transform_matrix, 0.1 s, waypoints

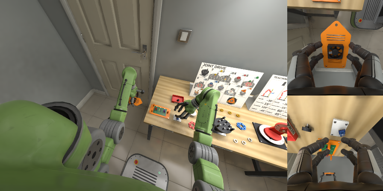R 511 -93 67, -12 43 -90, -96 -27 0, 31, tips 19 -23 147, 18 23 147, -18 24 147, -18 -24 147. L 476 252 110, 0 0 -100, -100 -5 0, 67, tips 18 42 146, 18 -40 147, -18 -41 146, -18 42 147. Base. Camera 104 27 710, 58 22 -79, 35 -94 0
right matrix: 0.241 -0.963 -0.122 0.511 -0.862 -0.270 0.428 -0.093 -0.445 0.002 -0.896 0.067; gripper: 0.031; thumb: 0.019 -0.023 0.147; index: 0.018 0.023 0.147; middle: -0.018 0.024 0.147; ring: -0.018 -0.024 0.147
left matrix: 0.047 -0.999 0.000 0.476 -0.999 -0.047 -0.003 0.252 0.003 0.000 -1.000 0.110; gripper: 0.067; thumb: 0.018 0.042 0.146; index: 0.018 -0.040 0.147; middle: -0.018 -0.041 0.146; ring: -0.018 0.042 0.147
base: 0.000 0.000 0.000

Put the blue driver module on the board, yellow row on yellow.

right matrix: 0.406 -0.889 -0.210 0.484 -0.791 -0.457 0.406 -0.095 -0.457 0.001 -0.889 0.066; middle: -0.018 0.024 0.146
left matrix: 0.038 -0.999 -0.001 0.476 -0.999 -0.038 0.001 0.253 -0.001 0.001 -1.000 0.110; gripper: 0.052; thumb: 0.018 0.028 0.145; index: 0.018 -0.020 0.143; middle: -0.018 -0.020 0.143; ring: -0.018 0.020 0.143
